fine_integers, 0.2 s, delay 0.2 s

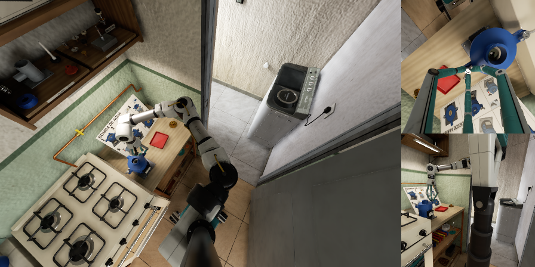R 572 -98 966, 0 0 -100, 83 56 0, 12, tips 0 -12 200, 11 6 199, -11 6 199. Base. Camera 20 -59 1982, 28 -36 -89, -78 -62 0
57222,-9790,96553,-14712,-27728,39,1159,0,-1230,19993,1074,564,19937,-1061,593,19897,0,0,0

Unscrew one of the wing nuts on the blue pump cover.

57219,-9734,96719,-14671,-27753,29,1283,0,-1366,19993,1185,662,19938,-1170,697,19897,10,-13,0
